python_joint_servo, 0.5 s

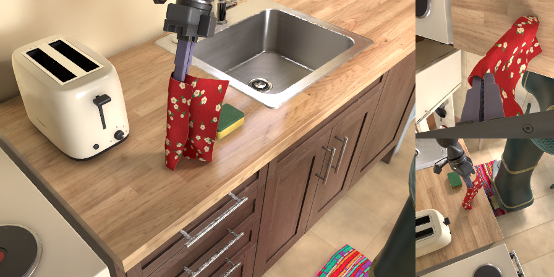R joints 81 45 -5 82 33 66 -32, 213 -533 1154, 43 17 -89, -83 -30 -46, 2. Torso joints 846. Camera 649 -20 1585, -53 -53 -66, -71 70 1
arm.servo_j([1.416, 0.780, -0.094, 1.426, 0.579, 1.156, -0.566])
arm.gripper.move(0.002)
torso.move(0.846)

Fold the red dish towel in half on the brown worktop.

arm.servo_j([1.321, 0.848, -0.080, 1.409, 0.606, 1.050, -0.493])
arm.gripper.move(0.000)
